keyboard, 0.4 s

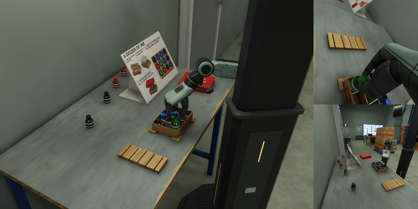R 77 738 983, -2 100 0, -96 -2 -28, 8, tips 19 37 148, 21 74 150, 8 54 76, -14 51 68. Base. Camera 842, -1 56 83, 100 1 0

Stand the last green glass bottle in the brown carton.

> f26 x8
